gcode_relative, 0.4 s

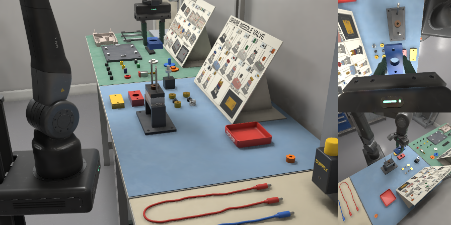R 366 199 247, 0 -1 -100, -98 -20 0, 44. Base. Camera 363 -1150 598, 3 91 -41, 100 -4 -1

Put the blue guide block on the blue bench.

G91 G1 X0.0 Y57.0 Z-44.2 A0.0 B0.0 C0.0 S37.6
